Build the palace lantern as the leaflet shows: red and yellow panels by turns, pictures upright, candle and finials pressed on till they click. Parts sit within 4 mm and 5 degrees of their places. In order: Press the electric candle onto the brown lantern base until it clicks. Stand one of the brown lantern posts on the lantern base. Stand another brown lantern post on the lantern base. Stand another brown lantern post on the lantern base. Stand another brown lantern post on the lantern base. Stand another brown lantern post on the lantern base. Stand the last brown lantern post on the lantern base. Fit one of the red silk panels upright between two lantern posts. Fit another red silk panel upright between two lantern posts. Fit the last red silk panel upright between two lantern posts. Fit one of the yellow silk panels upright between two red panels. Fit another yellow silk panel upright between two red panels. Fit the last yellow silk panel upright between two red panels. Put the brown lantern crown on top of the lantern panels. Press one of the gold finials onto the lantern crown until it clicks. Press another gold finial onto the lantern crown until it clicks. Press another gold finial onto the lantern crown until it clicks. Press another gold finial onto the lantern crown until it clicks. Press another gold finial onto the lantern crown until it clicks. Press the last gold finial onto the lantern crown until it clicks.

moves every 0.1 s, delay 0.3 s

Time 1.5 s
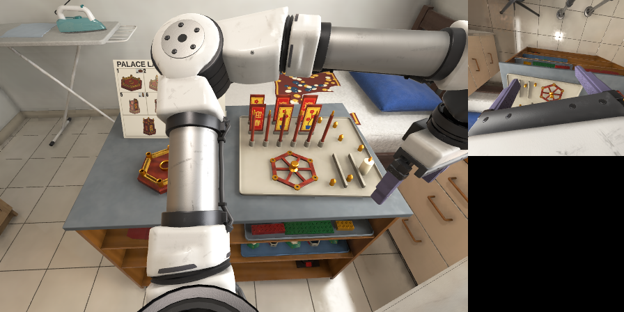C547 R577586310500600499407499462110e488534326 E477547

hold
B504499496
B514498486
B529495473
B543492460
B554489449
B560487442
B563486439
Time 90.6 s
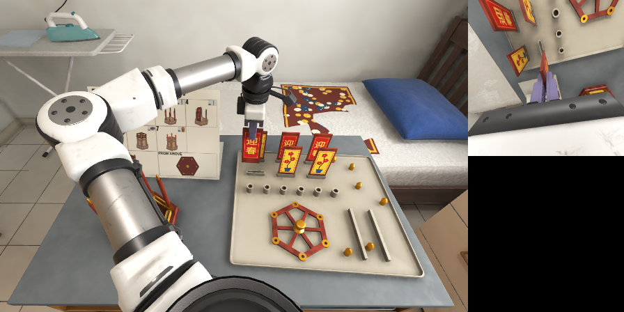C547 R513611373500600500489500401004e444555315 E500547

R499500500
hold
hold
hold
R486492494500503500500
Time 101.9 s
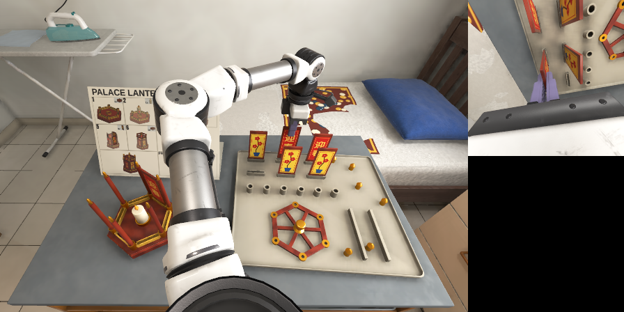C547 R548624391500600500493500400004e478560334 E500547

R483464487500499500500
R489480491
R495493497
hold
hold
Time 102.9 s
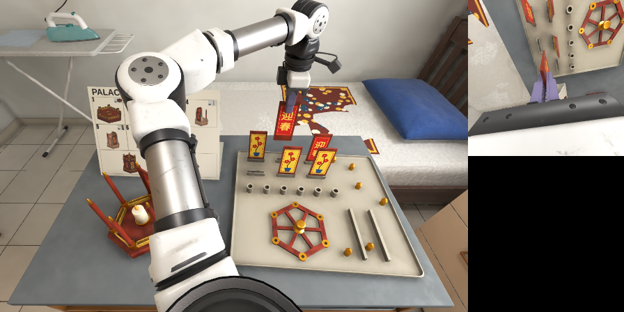C547 R541599385500600500494500400004e471547328 E500547

R457475469499494500500e459497474
R455479467499493500500e458498470
R454483466500493500500
R453486466500492501500
R452489466499492501500
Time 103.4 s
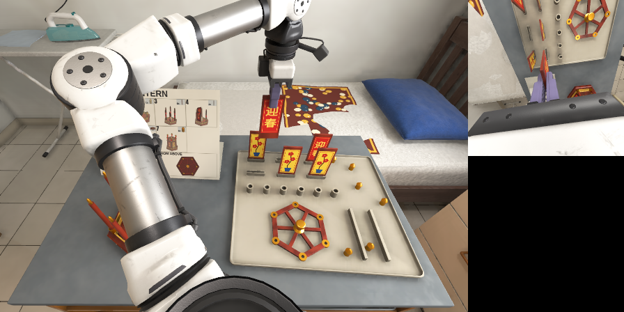C547 R525586374500600500501500400004e455542317 E500547

R452491465499491500500
R452493465499491500500
R452494465499491500500
R452495465499491500500
R451495465499491500500
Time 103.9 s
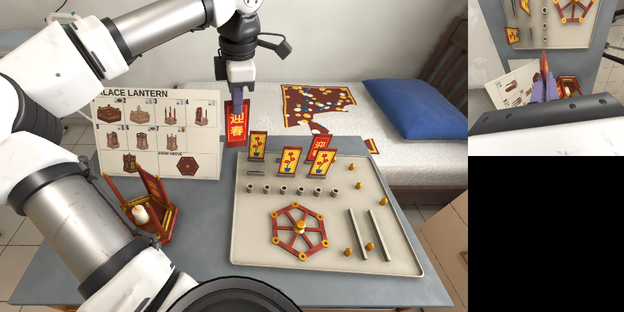C547 R501579357500600501515501401004e435539297 E500547

R451495465499491500500e480500443
R451495465499492500500e484501443
R452494465500493500500
R452495465500493500500
R451496465499494500500e493510449
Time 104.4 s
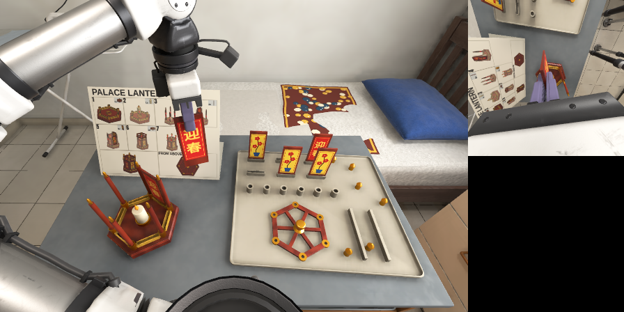C547 R477576339500600500530500405004e421541272 E500547

R453499466499495500500e498505447
R459507470499496501500e504497449
R468518476e505500458
R481534486e500511473
R492547495500499500500
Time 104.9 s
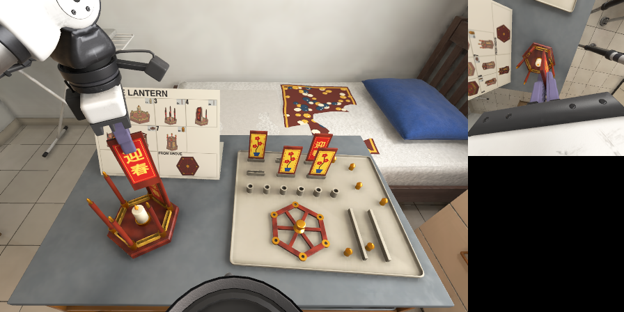C547 R455574324501600500540500408004e417545244 E500547

R498556500
R499558501
R499558500
R500556500
R500546500
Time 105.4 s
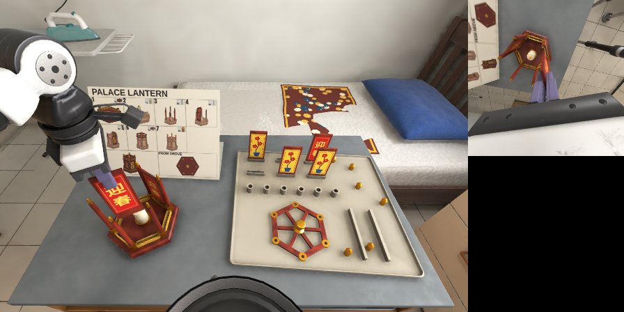C547 R443592316500600500543500410004e416552231 E500547

R500533500
R500518500
hold
hold
hold
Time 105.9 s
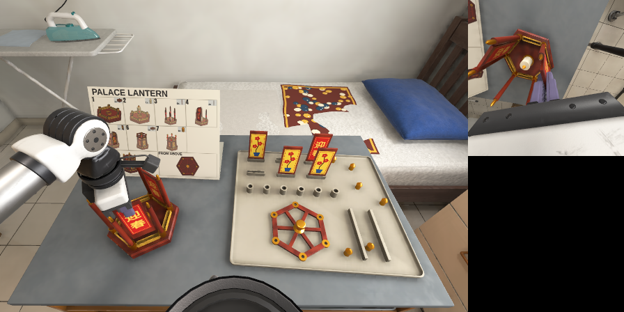C547 R443617316500600500543500410004e413564230 E500547

R500500500
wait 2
R499504500
R499509499
R498511499500500498500
R498511498501500496500
R498508499
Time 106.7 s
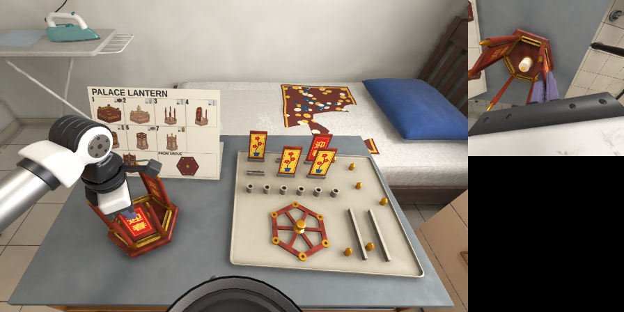C547 R443620316500600500543500410004e413565230 E500547

R499507500
R500504500
R500503500
R499500499
R497500499
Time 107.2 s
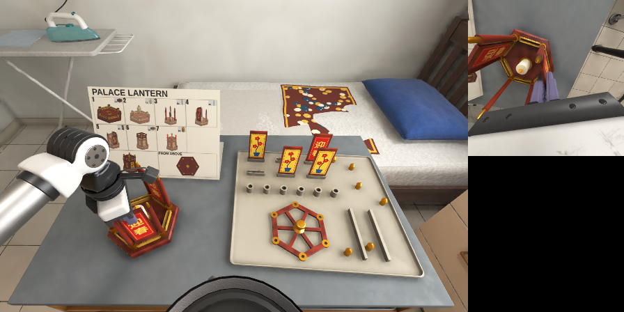C547 R443624315504600501543499410004e413569228 E500547

R498502499
R499504500
hold
hold
hold
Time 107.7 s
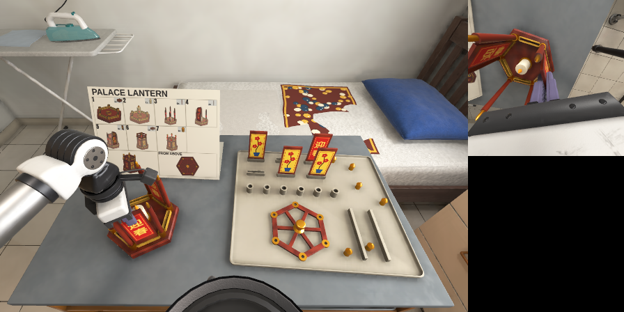C547 R442625315504600501543499410004e413570227 E500547

R502502501498500503500
R504504502497500504500
hold
R501502500499500501518
hold
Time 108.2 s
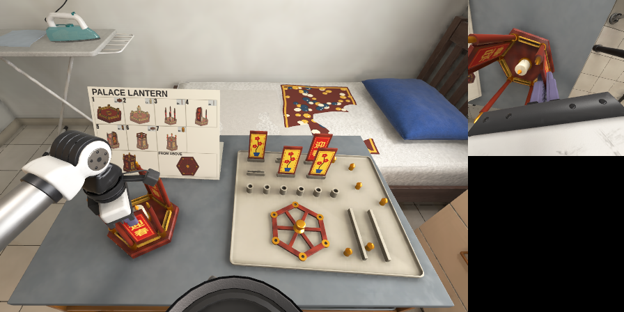C547 R443626315502600500543499410004e413570229 E500547

hold
hold
R500498500
R500487500
R501474501
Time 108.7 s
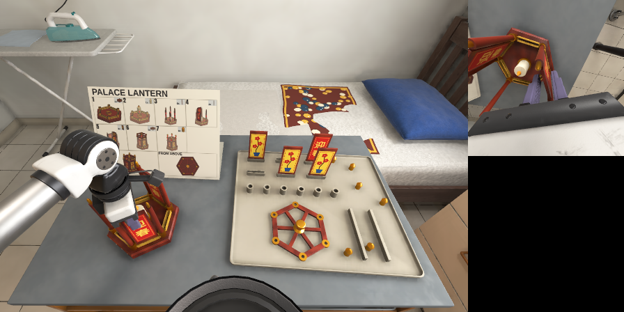C547 R443627315501600499543498410023e413569231 E500547

R503463501
R507459503500500500505
R519464511500501500500
R532474519500502500500
R543485525500503500500
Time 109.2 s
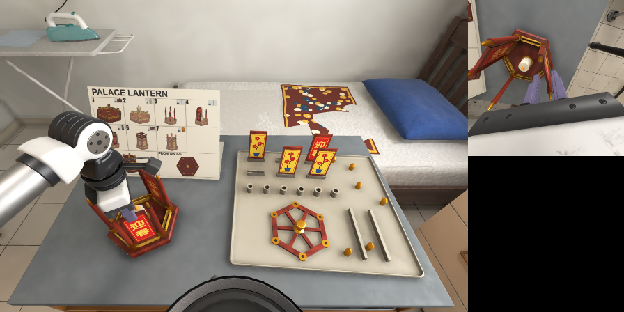C547 R444616316500600499543499410022e413564231 E500547

R549493528500504500505
R551499529500505499497
R551501529500505499500
R550501529500506500500
R551501529501506500507
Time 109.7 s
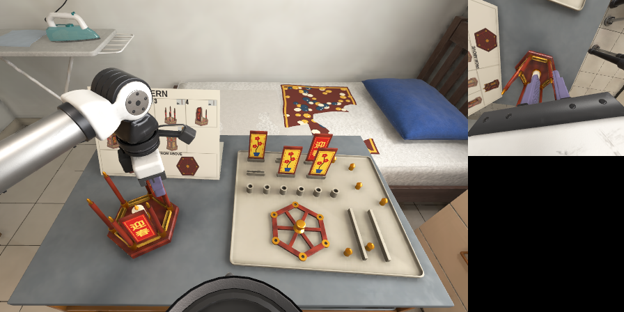C547 R463606326500600498539499408027e413555248 E500547

R551502529501507500500
R551502529501507499500
R550501529501507499500
R550501528501507499500
R550501528501508500500
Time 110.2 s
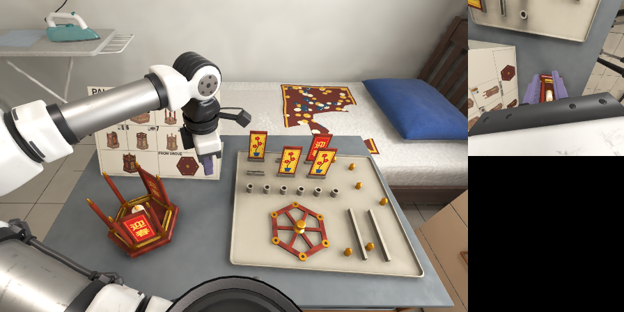C547 R488607341500600498529498404024e420550278 E500547

R551501529501508500500
R551501529501508500500
R551501529501507499500
R550501528500507499500
R550501528500507500500
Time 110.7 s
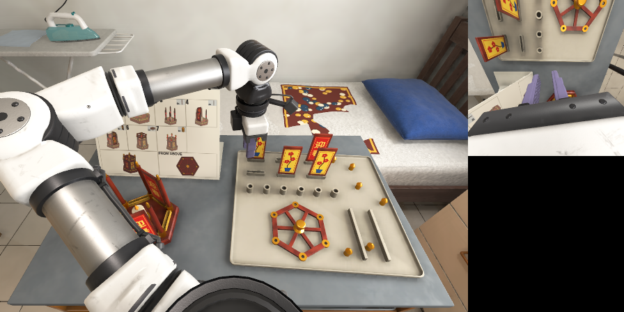C547 R514608355500600499516499401024e436548304 E500547

R550502529501507500500
R551502529501507500500
R550501529501506499500
R550501528501506499500
R549502528501505500500
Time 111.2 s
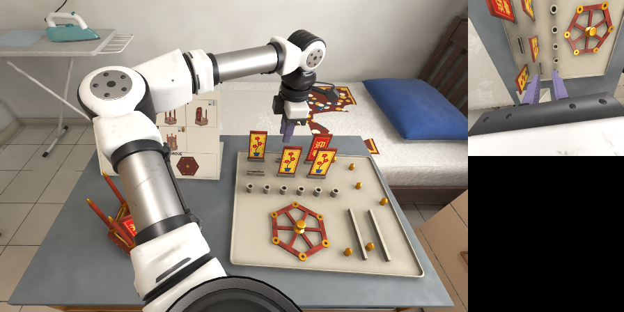C547 R539608369500600499504499400024e458550323 E500547

R549504528501504500500
R546510527501503500500
R540517524501503499500
R526524516
R512527509
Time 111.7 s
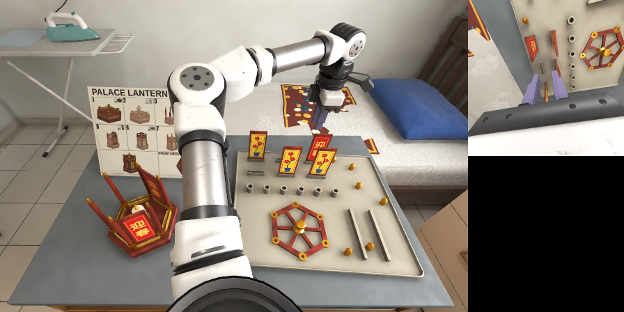C547 R565610383500600499495499400024e486554334 E500547

R502519504500500500500
R500509501
R500501500
hold
hold
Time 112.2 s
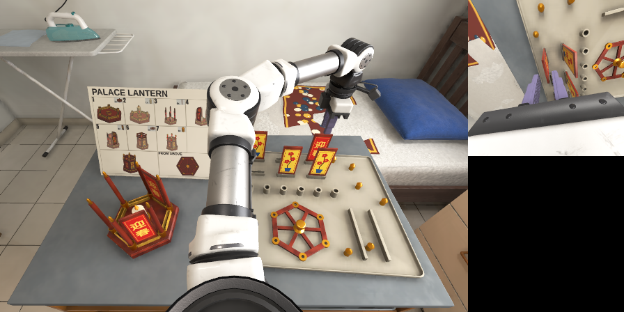C547 R575620389500600500493500400024e500561337 E500547

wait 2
R499509500
R499518501
R499524501
R500523501
R500519500
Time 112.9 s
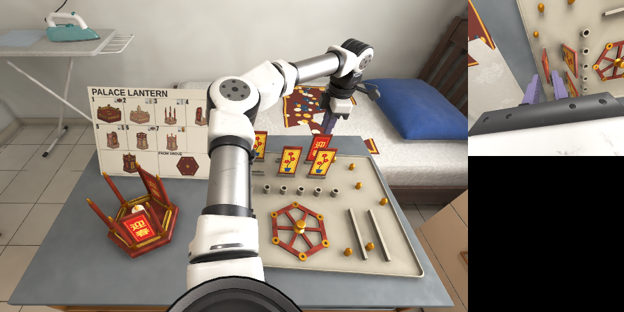C547 R574621389500600500493500400024e500562337 E500547

R500514500
R500508500
hold
hold
R500500500500500500476
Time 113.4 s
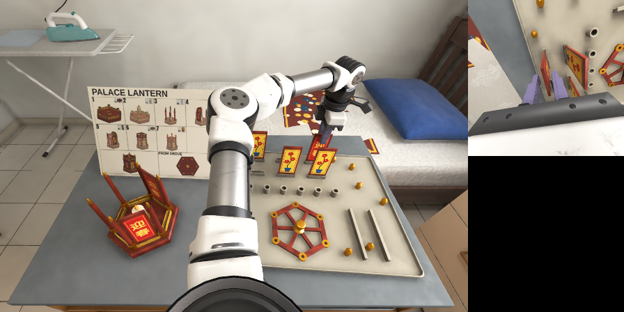C547 R574631389500600500492500400024e500567338 E500547

hold
hold
hold
hold
hold
R500498500
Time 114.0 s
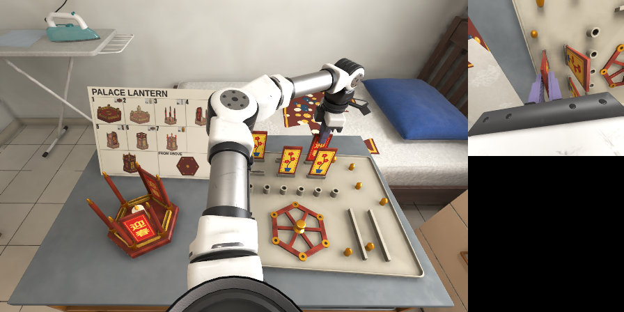C547 R574632389500600500492500400005e500567338 E500547

R500489500
R499478500
R498466499
R496459499501499500500
R491454496
R484452494500498500500
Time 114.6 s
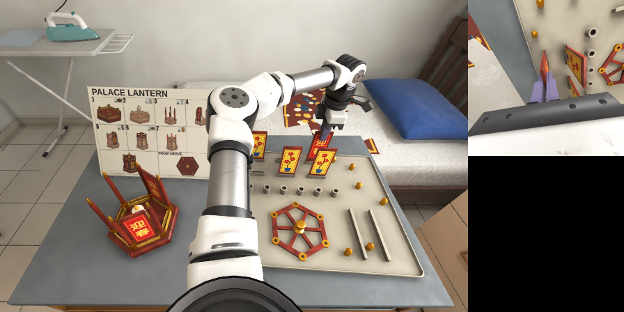C547 R574628389500600499492499400004e500565338 E500547

R476453491499496500500
R470458489499495500500
R469467488500495500500
R472475489500495500500
R483486493
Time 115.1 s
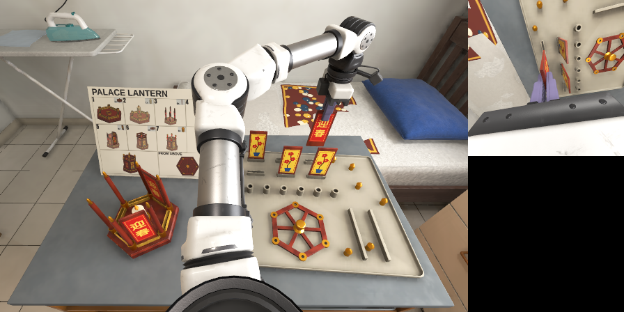C547 R568605387500600500496500400004e494553335 E500547

hold
hold
R500501500
hold
hold
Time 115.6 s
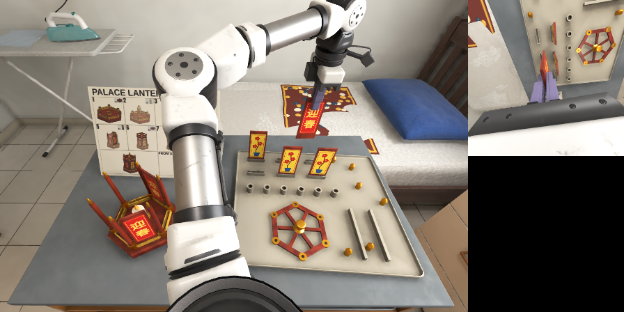C547 R557594383500600500502500400004e483547332 E500547

hold
R487493495500496500500
R471485489500493500500
R457479484500489500500
R450479482500487500500
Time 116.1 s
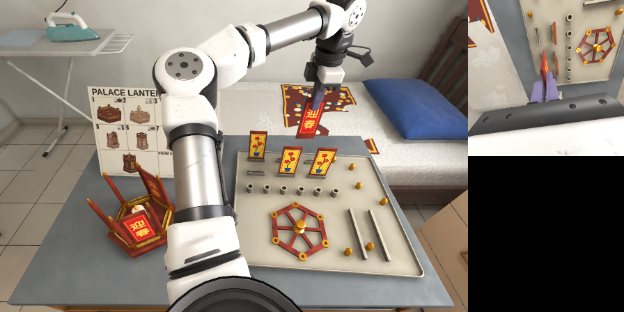C547 R557594383500600500502500400004e483547332 E500547

R447482481499485500500
R446485480499483500500
R445488479499482501500e456497472
R445490479499481501500e456505472
R445492480499480500500e458505469
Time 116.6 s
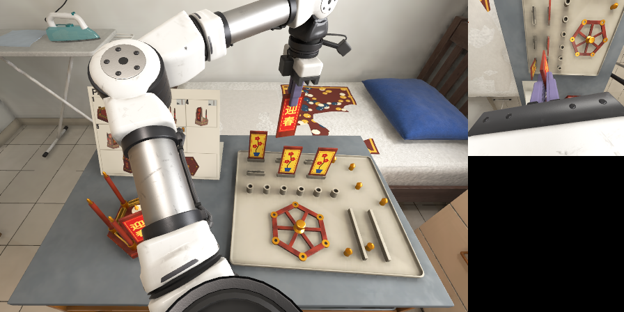C547 R537586376501600501521501402004e464541322 E500547

R445494480499480500500
R446495480500480500500
R447495480500480500500
R447496480499480500500
R447497480499480500500
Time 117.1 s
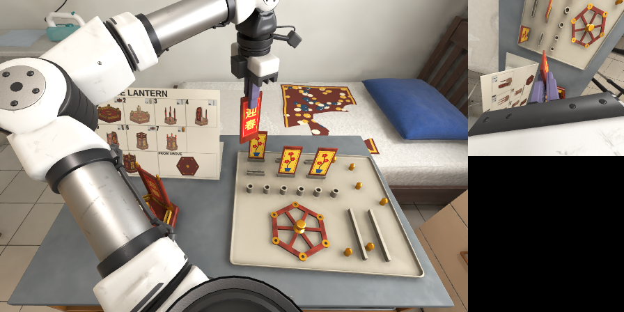C547 R509581365500600500552500414004e442540306 E500547

R447497481500480501500
R446497480500480501500
R445496480500480500500
R444497479499480500500
R444497479499481500500
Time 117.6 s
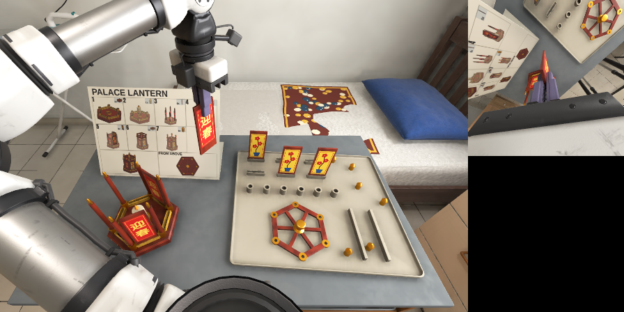C547 R482579356500600500578500438004e428539285 E500547

R444496479500483500500
R444496479500484500500
R444496479500485501500
R444498479499487501500
R445499480500489500500e500496470
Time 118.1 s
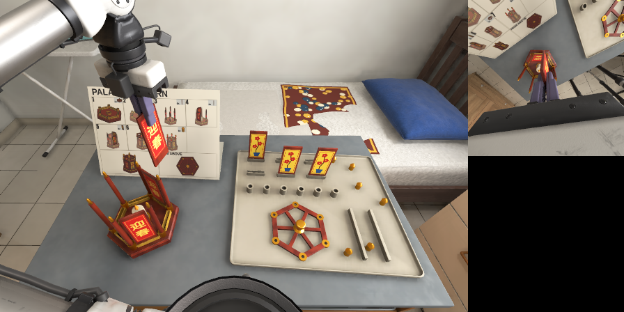C547 R454577345501600500594500467004e420541264 E500547

R449505481500491500500e499501473
R457513484500493501500e498505479
R472529490500496501500e494516486
R486543496
R496553499
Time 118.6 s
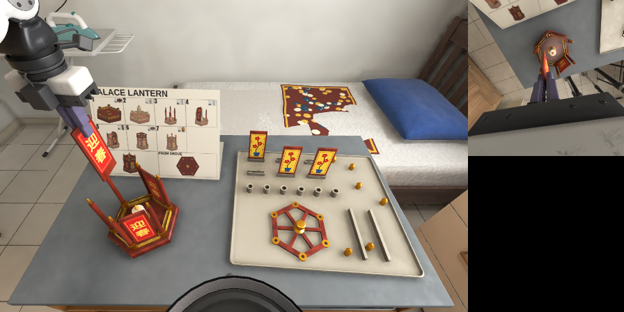C547 R426577335501600500599499489004e418541248 E500547

R499557499
R500559500
R500557500
R500546500
R500533500
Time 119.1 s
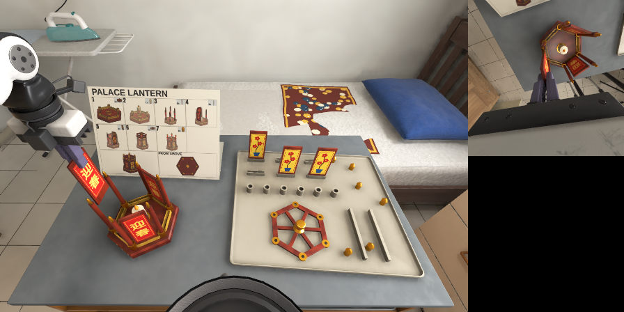C547 R418595332500600500600500492004e414552243 E500547

R500518500
hold
R500501500
hold
hold
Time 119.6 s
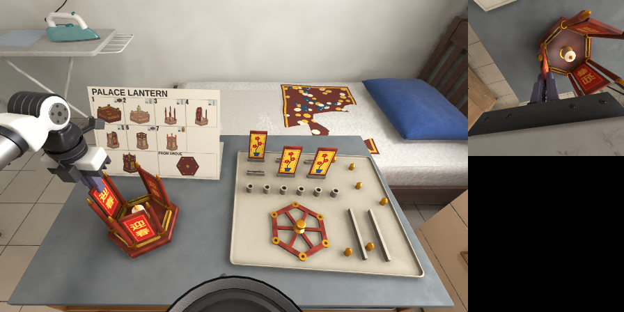C547 R419619332500600500600500492004e412562242 E500547

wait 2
R500504500
R500509499
R500512497502500499500
R499511496504500499500
R499509498
R500506500
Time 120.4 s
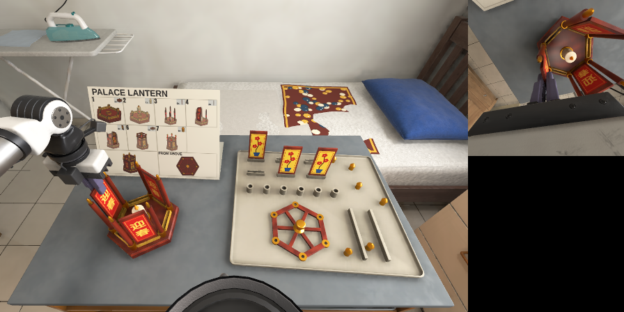C547 R419621332500600500600500492004e412563242 E500547

R500506501
R500506500
R500506499
R500506498
R500507499
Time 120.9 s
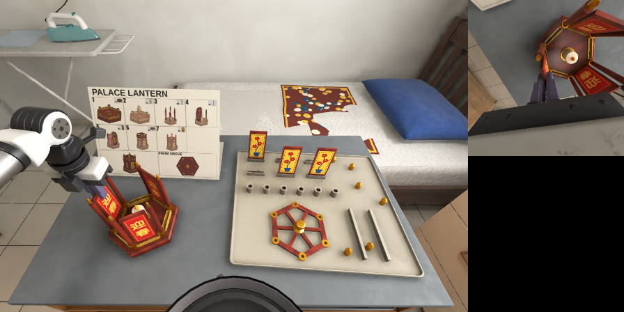C547 R418624332501600504600500492004e412565239 E500547

R500509500498500500500
hold
hold
R500497501
R500486501
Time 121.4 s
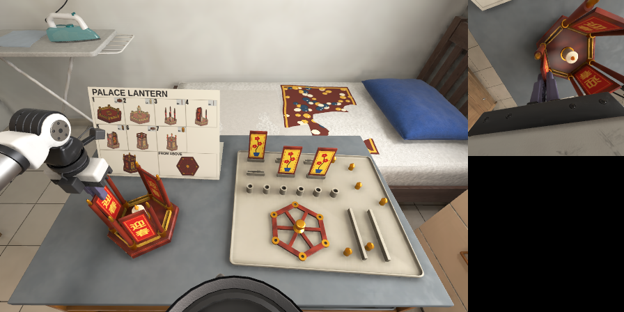C547 R418624331501600505600500492004e412566238 E500547

R500480501
R499482499
R494490500
R489497500
R491500501
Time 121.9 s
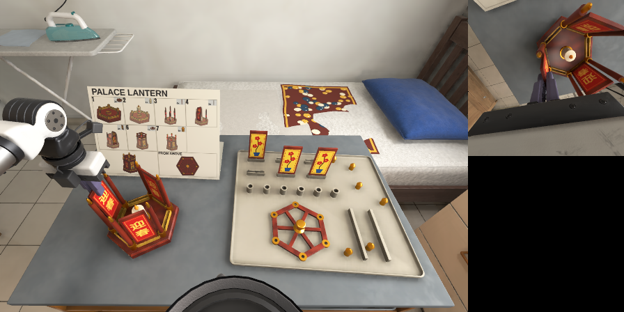C547 R418619331501600503600500492004e412563239 E500547

R495500500
R499500500
hold
hold
hold
